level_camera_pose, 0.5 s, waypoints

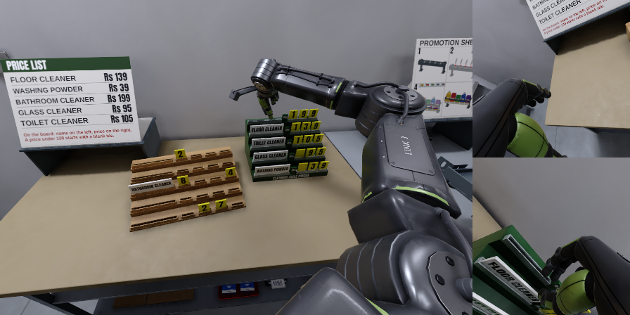R 125 342 666, 37 92 11, -13 -7 99, 17, tips 15 31 124, 24 62 125, 6 63 125, -10 41 64, -21 39 57. L -474 234 100, 0 100 0, 59 0 -81, 96, tips 15 12 123, 21 -106 124, 4 -106 125, -13 -107 122, -28 -104 102. Base. Head -36 40. Camera 569, 0 64 76, 100 0 0
R531585416537592511487493599017t500500500i500500500m500500500r500500500l500500500 L381559275500600500559500419096t500500500i500500500m500500500r500500500l500500500 B500500500 E500500

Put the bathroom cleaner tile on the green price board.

R487593394531594511483494598017r500500502l500500502
